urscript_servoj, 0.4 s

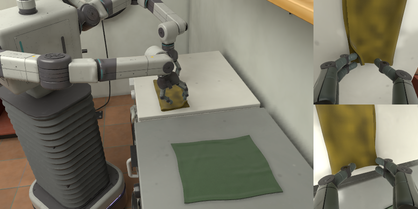R joints 96 -17 -102 48 -84 58 -161, 548 297 898, 17 34 -92, 67 65 36, 46, tips 0 -32 146, 12 31 147, -12 30 147. L joints 34 100 -40 115 -88 73 -115, 392 450 893, 0 0 -100, -70 -71 0, 39, tips 0 28 145, 12 -28 146, -12 -28 146. Torso joints 231. Camera 1121 -531 1559, -53 63 -57, 79 61 -5
servoj([1.6814, -0.2885, -1.7749, 0.8349, -1.4632, 1.0103, -2.8175]) # right
rq_move(163) # right
set_thumb([0.000, -0.032, 0.146]) # right
set_index([0.012, 0.031, 0.147]) # right
set_middle([-0.012, 0.030, 0.147]) # right
servoj([0.5898, 1.7409, -0.7018, 2.0059, -1.5379, 1.2819, -2.0153]) # left
rq_move(176) # left
set_thumb([0.000, 0.028, 0.145]) # left
set_index([0.012, -0.028, 0.146]) # left
set_middle([-0.012, -0.028, 0.146]) # left
set_torso([0.231])

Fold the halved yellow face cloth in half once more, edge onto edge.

servoj([1.7550, -0.1288, -1.7740, 1.0847, -1.4891, 0.9263, -2.7166]) # right
rq_move(164) # right
servoj([0.6165, 1.7703, -0.6714, 2.0074, -1.4900, 1.3257, -2.0256]) # left
rq_move(182) # left
set_index([0.012, -0.027, 0.146]) # left
set_middle([-0.012, -0.026, 0.146]) # left
